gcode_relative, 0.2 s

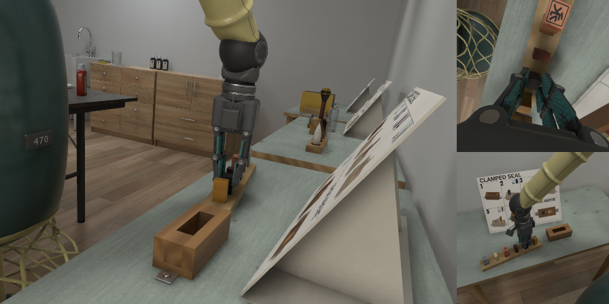R 526 139 63, 0 -1 -100, 100 9 0, 24. Camera 697 -461 274, -27 92 -26, 94 31 11

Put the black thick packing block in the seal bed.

G91 G1 X0.3 Y1.0 Z8.6 A0.0 B0.0 C0.0 S15.2
